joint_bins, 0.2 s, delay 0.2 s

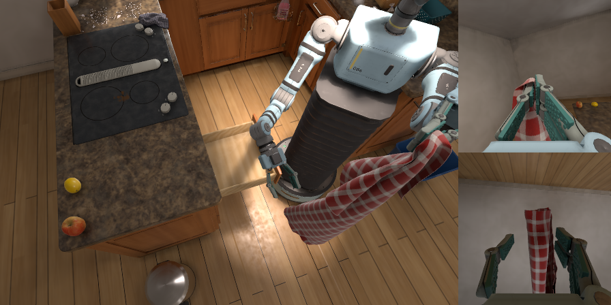R joints 34 10 81 60 -71 -51, 583 -105 1101, 57 72 -39, -79 62 0, 75. L joints 94 -8 69 26 -70 161, 616 31 1629, 84 -54 9, -52 -83 -20, 2. Torso joints 472. Camera 923 -159 1970, -39 -20 -90, -45 89 0

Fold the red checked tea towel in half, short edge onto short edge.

133 124 119 124 127 125 160 128 128 128 128 128 128 0 128
